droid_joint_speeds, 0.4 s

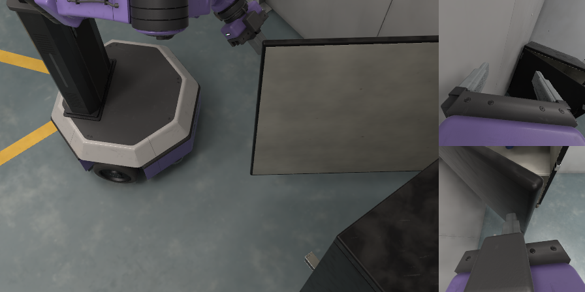R joints 123 24 41 127 24 95 -70, 495 -182 859, 68 -38 -63, -49 -87 0, 0. L joints 116 98 65 119 101 7 -12, 577 358 1065, 91 -40 -7, -39 -92 9, 94. Torso joints 675. Camera 508 -902 1959, -8 40 -91, 99 15 -2

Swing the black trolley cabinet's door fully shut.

[0.16, 0.48, -0.35, 0.02, -0.19, -0.24, -0.13, 1.00, 0.01, 0.00, 0.00, 0.00, 0.01, 0.01, -0.01, 0.00, -0.002]
